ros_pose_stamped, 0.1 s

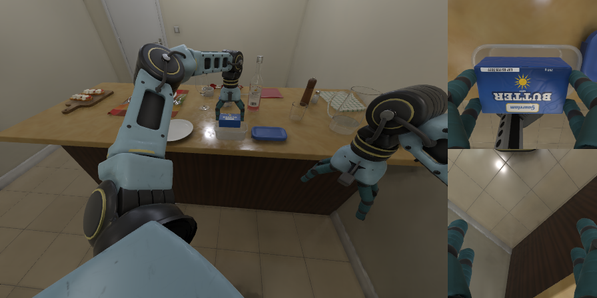R 456 50 128, 0 0 -100, 0 100 0, 112, tips 19 -66 131, 19 66 131, -19 66 131, -19 -66 131. L 520 515 116, 0 -1 -100, 72 -70 0, 94, tips 19 56 132, 19 -55 132, -19 -55 132, -19 56 132. Camera 109 67 458, 48 57 -67, 77 -64 0
right_pose: {position: {x: 0.4561, y: 0.0503, z: 0.1283}, orientation: {x: 0.000, y: -1.000, z: 0.001, w: 0.001}}
right_gripper: {position: 0.1117}
right_thumb: {thumb_x: 0.0186, thumb_y: -0.0658, thumb_z: 0.1312}
right_index: {index_x: 0.0186, index_y: 0.0657, index_z: 0.1312}
right_middle: {middle_x: -0.0186, middle_y: 0.0657, middle_z: 0.1312}
right_ring: {ring_x: -0.0186, ring_y: -0.0657, ring_z: 0.1312}
left_pose: {position: {x: 0.5205, y: 0.5147, z: 0.1156}, orientation: {x: 0.921, y: 0.389, z: -0.001, w: 0.003}}
left_gripper: {position: 0.0943}
left_thumb: {thumb_x: 0.0186, thumb_y: 0.0556, thumb_z: 0.1318}
left_index: {index_x: 0.0186, index_y: -0.0550, index_z: 0.1320}
left_middle: {middle_x: -0.0186, middle_y: -0.0550, middle_z: 0.1323}
left_ring: {ring_x: -0.0186, ring_y: 0.0556, ring_z: 0.1319}

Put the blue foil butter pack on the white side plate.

right_pose: {position: {x: 0.4558, y: 0.0504, z: 0.1285}, orientation: {x: 0.000, y: -1.000, z: 0.000, w: 0.001}}
left_pose: {position: {x: 0.5082, y: 0.5280, z: 0.1170}, orientation: {x: 0.921, y: 0.389, z: -0.001, w: 0.002}}
left_gripper: {position: 0.0796}
left_thumb: {thumb_x: 0.0186, thumb_y: 0.0410, thumb_z: 0.1337}
left_index: {index_x: 0.0186, index_y: -0.0305, index_z: 0.1336}
left_middle: {middle_x: -0.0186, middle_y: -0.0306, middle_z: 0.1338}
left_ring: {ring_x: -0.0186, ring_y: 0.0318, ring_z: 0.1337}
